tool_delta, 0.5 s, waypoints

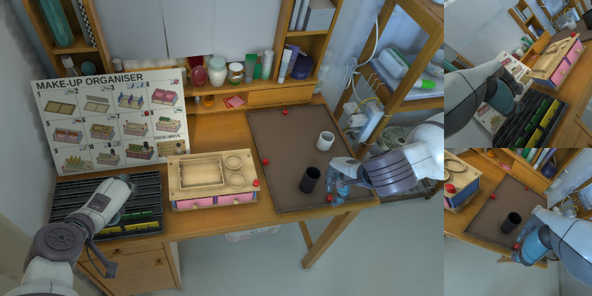R 348 776 436, 0 99 -16, -5 16 99, 15, tips 21 33 153, 23 82 155, 9 55 92. L -223 714 366, -4 91 41, -34 38 -86, 20, tips 21 -38 153, 29 -78 155, 5 -78 154. Base. Camera 1605, 3 79 61, 100 -4 0

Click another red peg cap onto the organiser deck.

R499503523501501502501i500500500m500500500 L500500500500500500501t500501500i500499500m500500500 B500500500
